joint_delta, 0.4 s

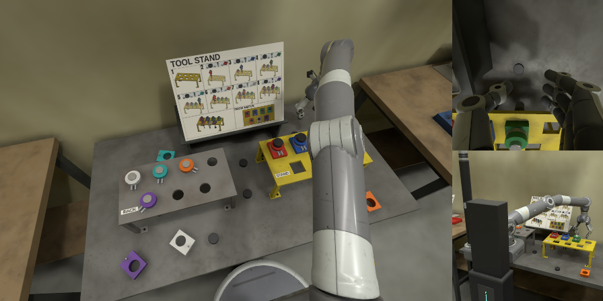R joints 19 73 -36 32 4 96 25, 735 -371 153, -1 -2 -100, -3 -100 2, 61, tips 0 -43 176, 30 41 178, 0 41 178, -30 41 178. Torso joints 755. Base. Camera 222 151 839, 52 -14 -84, -27 -96 0

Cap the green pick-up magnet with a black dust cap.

R491512511537524436519491t500506500i500495500m500496500r500496500 B500500500
